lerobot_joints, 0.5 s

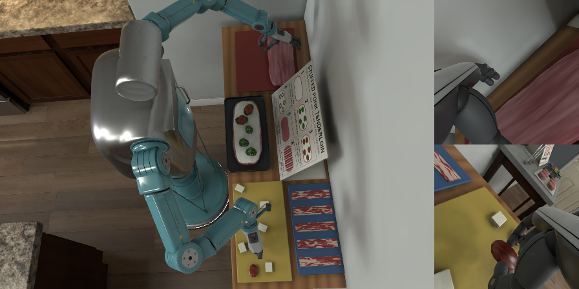R joints 16 64 -48 109 24 -93 130, 324 -461 905, 0 0 -100, 7 -100 0, 17, tips 17 25 107, 17 68 108, 6 45 63. L joints 78 48 -116 59 93 -17 12, 578 408 931, 0 0 -100, -99 10 0, 96, tips 15 32 111, 21 -125 112, 4 -125 113. Torso joints 452. Base. Camera 288 -636 2367, -4 39 -92, 99 -11 -9
{"right_j1.pos": 15.9, "right_j2.pos": 64.2, "right_j3.pos": -48.5, "right_j4.pos": 108.6, "right_j5.pos": 23.9, "right_j6.pos": -93.3, "right_j7.pos": 129.8, "right_grip.pos": 17, "right_thumb_x.pos": 16.7, "right_thumb_y.pos": 24.5, "right_thumb_z.pos": 106.8, "right_index_x.pos": 17.4, "right_index_y.pos": 67.5, "right_index_z.pos": 107.9, "right_middle_x.pos": 6.4, "right_middle_y.pos": 44.7, "right_middle_z.pos": 63.0, "left_j1.pos": 78.3, "left_j2.pos": 47.6, "left_j3.pos": -116.5, "left_j4.pos": 59.3, "left_j5.pos": 92.8, "left_j6.pos": -17.1, "left_j7.pos": 12.0, "left_grip.pos": 100, "left_thumb_x.pos": 15.2, "left_thumb_y.pos": 31.6, "left_thumb_z.pos": 111.2, "left_index_x.pos": 21.3, "left_index_y.pos": -124.8, "left_index_z.pos": 112.0, "left_middle_x.pos": 3.9, "left_middle_y.pos": -124.8, "left_middle_z.pos": 112.9, "t1.pos": 451.6, "forward.pos": 0.0, "left.pos": 0.0, "turn_left.pos": 0.0}

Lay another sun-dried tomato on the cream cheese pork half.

{"right_j1.pos": 18.2, "right_j2.pos": 59.7, "right_j3.pos": -51.4, "right_j4.pos": 116.2, "right_j5.pos": 18.6, "right_j6.pos": -99.5, "right_j7.pos": 125.9, "right_grip.pos": 1, "right_thumb_x.pos": 16.9, "right_thumb_y.pos": 29.7, "right_thumb_z.pos": 104.5, "right_index_x.pos": 18.4, "right_index_y.pos": 60.6, "right_index_z.pos": 105.6, "right_middle_x.pos": 6.4, "right_middle_y.pos": 44.9, "right_middle_z.pos": 62.7, "left_j1.pos": 78.3, "left_j2.pos": 47.6, "left_j3.pos": -116.4, "left_j4.pos": 59.2, "left_j5.pos": 92.9, "left_j6.pos": -17.1, "left_j7.pos": 11.9, "left_grip.pos": 100, "left_thumb_x.pos": 14.5, "left_thumb_y.pos": 32.4, "left_thumb_z.pos": 110.5, "left_index_x.pos": 21.3, "left_index_y.pos": -124.8, "left_index_z.pos": 112.0, "left_middle_x.pos": 4.0, "left_middle_y.pos": -124.8, "left_middle_z.pos": 112.9, "t1.pos": 451.6, "forward.pos": -0.1, "left.pos": -0.2, "turn_left.pos": 0.0}
